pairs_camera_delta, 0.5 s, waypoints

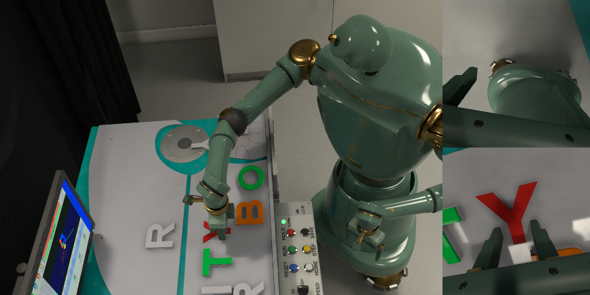R 3 242 1436, 12 65 75, 2 -76 65, 42. L 484 338 1653, 12 65 75, -69 -49 53, 110. Camera 2056, -12 -65 -75

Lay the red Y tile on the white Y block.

R: position x=+0 y=+0 z=+0 grip=-42 | L: position x=+0 y=+0 z=+0
